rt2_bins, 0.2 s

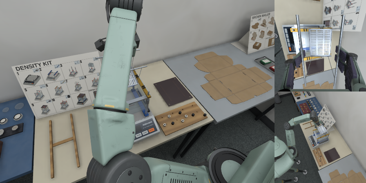R 697 26 1193, 31 -8 -95, 91 -28 31, 83. Base. Camera 325 251 1542, 50 -41 -76, -62 -79 1

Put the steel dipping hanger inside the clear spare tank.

0 125 122 125 127 129 132 99 128 128 128
